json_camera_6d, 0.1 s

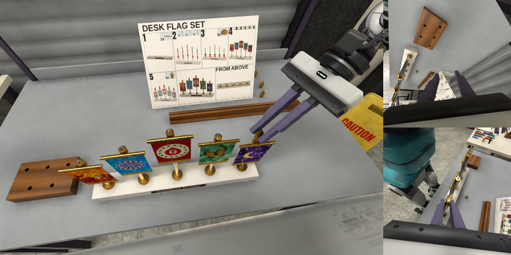R 152 13 395, -58 67 46, -44 -74 52, 17. L -472 -33 377, 45 2 89, -75 -54 38, 51. Base. Head -10 55. Camera 552, 0 -57 -82
{"right": {"position": [0.152, 0.013, 0.395], "rotation": [-0.684, -0.098, -0.723, -0.439, -0.736, 0.515], "gripper": 0.017}, "left": {"position": [-0.472, -0.033, 0.377], "rotation": [-0.491, 0.840, 0.231, -0.748, -0.542, 0.384], "gripper": 0.051}, "base": [0.000, 0.000, 0.000], "head": [-0.172, 0.960]}

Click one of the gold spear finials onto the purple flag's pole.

{"right": {"position": [0.153, 0.017, 0.399], "rotation": [-0.688, -0.097, -0.719, -0.439, -0.734, 0.519], "gripper": 0.001}, "left": {"position": [-0.472, -0.034, 0.377], "rotation": [-0.491, 0.840, 0.231, -0.748, -0.542, 0.384], "gripper": 0.051}, "base": [0.000, 0.000, 0.000], "head": [-0.172, 0.960]}
